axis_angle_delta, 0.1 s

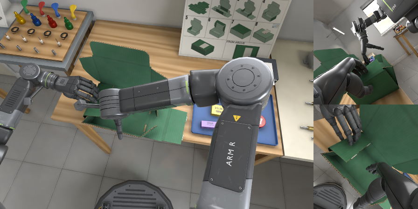R 387 -11 882, -33 0 -94, 94 -1 -33, 96, tips 17 -12 123, 21 106 124, 4 106 125, -12 107 121, -29 105 102. L 478 131 879, -13 -62 -77, 16 76 -63, 40, tips 15 -19 124, 21 -75 125, 4 -74 125, -13 -75 122, -28 -76 109. Base. Camera 134 -151 1528, 46 3 -89, 4 -100 -1

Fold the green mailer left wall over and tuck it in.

right position: 0.1 0.0 -0.9; thumb: -0.1 0.0 0.0; index: 0.0 0.0 0.0; middle: 0.0 0.0 0.0; ring: 0.0 0.1 0.0; little: 0.0 0.0 0.0
left position: -0.1 0.0 -0.2; rotation: 0.97 0.24 -0.01 0.3; gripper: 3.9; thumb: 0.0 -0.1 0.0; index: 0.0 0.0 0.0; middle: 0.0 0.3 -0.1; ring: 0.0 0.0 0.0; little: 0.0 0.0 0.0
base: 0.0 0.0 0.0
